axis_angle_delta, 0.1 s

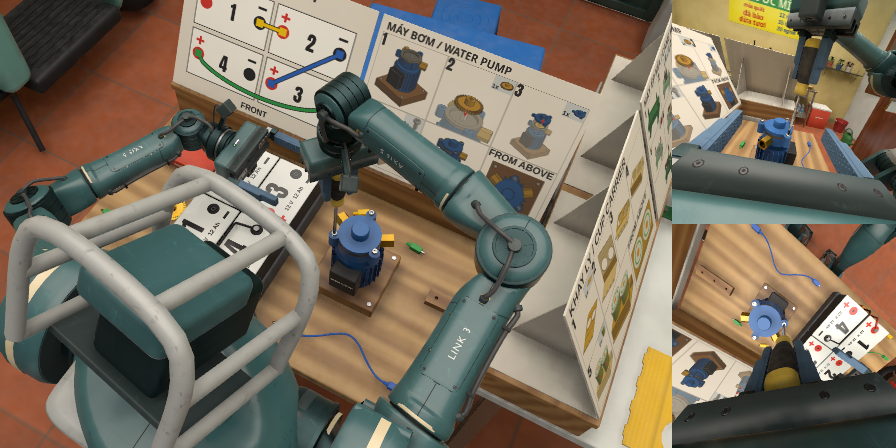R 438 18 311, 0 0 -100, -75 66 0, 29. L 466 128 244, 0 -100 0, -100 0 0, 110. Base. Camera -98 -231 1163, 48 22 -85, 47 -88 3

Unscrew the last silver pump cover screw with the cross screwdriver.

right position: 0.0 0.0 -0.5; rotation: -0.01 -0.01 1.00 15.0; gripper: 0.0
left position: 0.1 0.0 0.0; rotation: 0.88 -0.21 -0.42 0.1
